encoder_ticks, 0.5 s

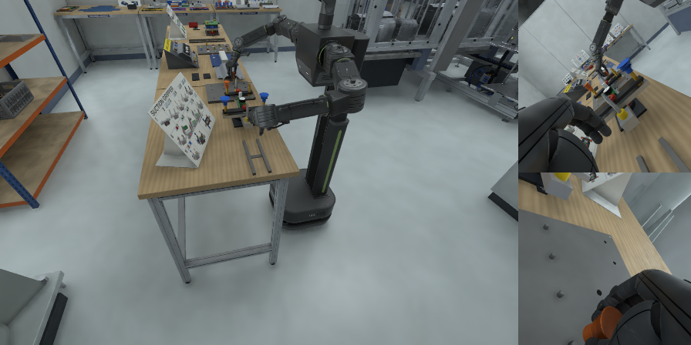R joints 66 91 -90 86 130 -46 -68, 422 -503 961, 0 0 -100, 77 64 0, 13, tips 13 25 104, 20 51 105, 5 50 105, -8 35 47, -18 35 43. L joints 82 77 -91 82 147 -81 -94, 445 354 1070, -1 -34 -94, 0 94 -34, 52, tips 13 -7 105, 20 -71 106, 6 -72 105, -9 -34 55, -18 -33 50. Torso joints 801. Base. Camera 655 1177 1595, -19 -71 -67, -97 23 2
2804,3087,1025,3025,3522,1530,1278,13,13,25,104,20,51,105,5,50,105,-8,35,47,-18,35,43,2983,2924,1016,2983,3720,1127,979,52,13,-7,105,20,-71,106,6,-72,105,-9,-34,55,-18,-33,50,801,0,0,2048

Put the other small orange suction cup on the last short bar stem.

2830,3119,1070,3075,3477,1483,1340,0,13,36,101,19,47,104,5,44,102,-8,35,47,-18,35,43,2983,2924,1016,2984,3720,1127,979,52,13,-7,105,20,-72,106,6,-72,105,-9,-34,56,-17,-33,50,801,0,0,2048
